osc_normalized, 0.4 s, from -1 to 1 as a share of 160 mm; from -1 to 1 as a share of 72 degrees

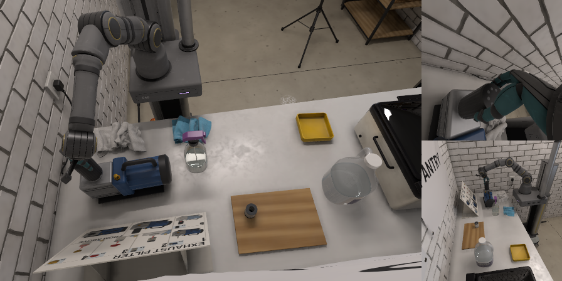R 489 -223 229, 0 0 -100, -63 -77 0, 61, tips 12 1 105, 18 75 105, 4 75 105. Base. Camera 879 139 923, -51 6 -86, 14 99 -2

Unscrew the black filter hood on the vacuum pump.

[-0.002, 0.001, 0.006, 0.000, -0.003, 0.001, -0.35, 0.002, 0.004, 0.000, 0.000, -0.019, 0.000, -0.006, -0.014, 0.000, 0.000, 0.000, 0.000]
